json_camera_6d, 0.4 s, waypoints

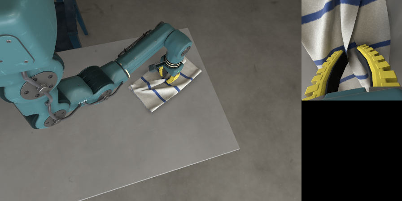R 68 -100 907, -10 35 93, -64 -74 21, 20. Camera 817, 10 -35 -93
{"arm": {"position": [0.068, -0.100, 0.907], "rotation": [-0.759, 0.578, -0.301, -0.643, -0.737, 0.208], "gripper": 0.020}}

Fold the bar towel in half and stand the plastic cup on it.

{"arm": {"position": [0.068, -0.100, 0.907], "rotation": [-0.759, 0.578, -0.300, -0.643, -0.737, 0.208], "gripper": 0.000}}
